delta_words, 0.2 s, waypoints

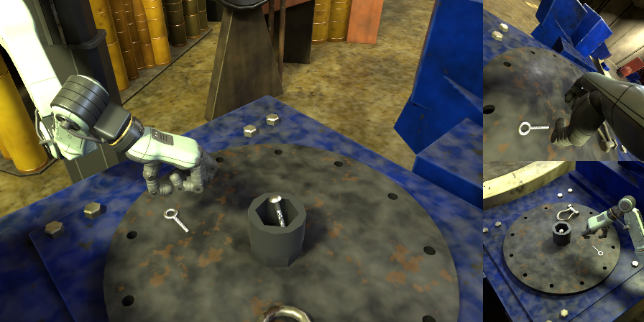R -128 535 570, 7 100 -6, 98 -6 19, 26, tips 22 25 129, 22 87 130, 8 53 89, -14 49 79. Camera 634, -2 63 78, 100 3 0

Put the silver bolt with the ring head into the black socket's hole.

R left 27 down 33 away 6 tipnear 5 ccw 4 tipleft 2 close 1t500499499i500500500m500500500r500500500
